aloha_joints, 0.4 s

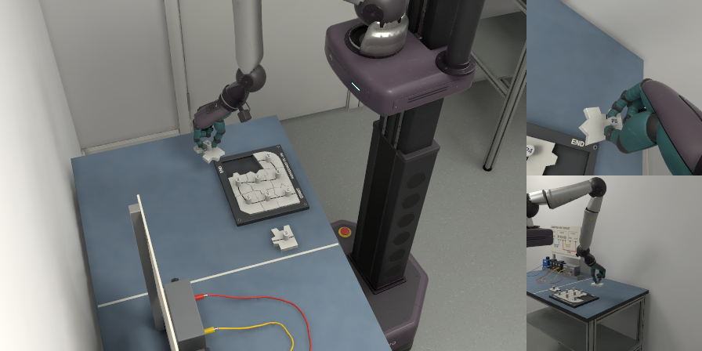R joints 49 73 19 116 0 -42 -30, 433 -158 107, 1 0 -100, 95 -30 1, 1, tips 14 37 123, 19 63 124, 6 43 74, -10 40 67, -22 39 60. Torso joints 975. Camera 854 1059 1378, -29 -61 -74, -90 43 0
[0.851, 1.276, 0.331, 2.030, -0.008, -0.731, -0.528, 0.01, 0.014, 0.037, 0.123, 0.019, 0.063, 0.124, 0.006, 0.043, 0.074, -0.010, 0.040, 0.067, -0.022, 0.039, 0.060, 0.975]

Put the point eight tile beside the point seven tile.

[0.869, 1.491, 0.306, 2.204, 0.121, -1.192, -0.399, 0.00, 0.015, 0.041, 0.122, 0.019, 0.058, 0.123, 0.006, 0.043, 0.074, -0.011, 0.040, 0.066, -0.021, 0.039, 0.060, 0.974]
